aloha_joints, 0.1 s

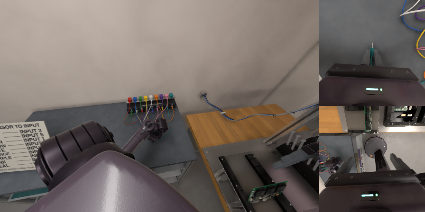R joints 163 40 -109 129 -79 61 -151, 294 -133 1300, 0 0 -100, -56 -83 0, 110. L joints -11 10 11 105 -45 -104 146, 350 351 837, -13 35 -93, 94 34 0, 11. Torso joints 821. Base. Head 42 45. Camera 114 55 1535, 52 47 -71, 67 -74 0
[-0.196, 0.177, 0.183, 1.834, -0.787, -1.816, 2.542, 0.10, 2.852, 0.691, -1.909, 2.250, -1.386, 1.067, -2.632, 1.00, 0.821, 0.000, 0.000, 0.000, 0.734, 0.787]

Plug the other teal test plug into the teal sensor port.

[-0.216, 0.228, 0.132, 1.875, -0.775, -1.821, 2.605, 0.00, 2.853, 0.692, -1.907, 2.251, -1.386, 1.068, -2.631, 1.00, 0.821, 0.000, 0.000, 0.000, 0.734, 0.787]
